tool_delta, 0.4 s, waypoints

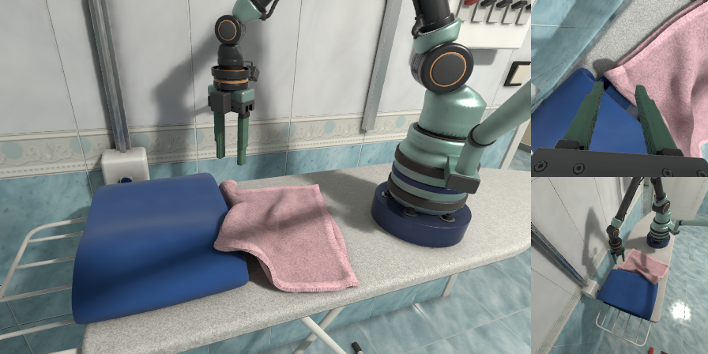R -57 265 583, 0 100 0, 85 0 -52, 42. Camera 1244, 2 47 88, 100 -5 0

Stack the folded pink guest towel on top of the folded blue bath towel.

R500489506500500555500
